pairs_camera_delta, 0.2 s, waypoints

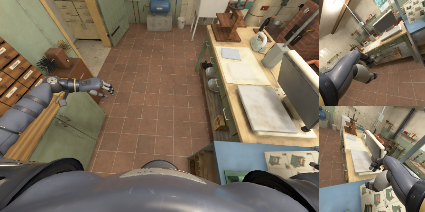R 549 180 393, 2 19 98, 62 -77 14, 40, tips 15 19 124, 24 75 125, 6 75 125, -10 40 66, -21 39 60. L -275 -65 621, 41 34 85, -84 50 20, 20, tips 15 -30 125, 24 -64 126, 7 -64 126, -10 -40 66, -22 -39 59. Base. Camera 747, 0 -52 -85

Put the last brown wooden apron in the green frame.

R: position x=+0 y=+1 z=-1 rotation rx=+0.1 ry=+0.0 rz=+0.0 grip=-1 thumb thumb_x=+0 thumb_y=+0 thumb_z=+0 middle middle_x=+0 middle_y=+0 middle_z=+0 ring ring_x=+0 ring_y=+0 ring_z=+0 little little_x=+0 little_y=+0 little_z=+0 | L: position x=+0 y=+0 z=-1 rotation rx=+0.1 ry=+0.0 rz=+0.0 grip=+1 thumb thumb_x=+0 thumb_y=+1 thumb_z=+0 index index_x=+0 index_y=+0 index_z=+0 middle middle_x=+0 middle_y=+0 middle_z=+0 ring ring_x=+0 ring_y=+0 ring_z=-1 little little_x=+0 little_y=+0 little_z=+0 | base forward=-57 left=+0 turn_left=+0.0
